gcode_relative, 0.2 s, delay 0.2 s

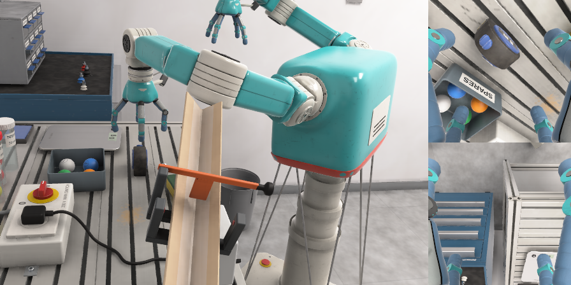R 419 2 287, 0 0 -100, 0 100 0, 126, tips 0 -73 123, 72 0 123, 0 72 123, -72 0 123. L 356 483 126, 0 0 -100, -70 -71 0, 105, tips 0 59 123, 59 0 123, 0 -59 123, -59 0 123. Camera -334 1240 558, 48 -78 -41, -83 -55 8

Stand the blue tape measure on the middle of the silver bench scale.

T2 G91 G1 X0.0 Y-0.7 Z-11.3 A0.0 B0.0 C0.0 S105.6
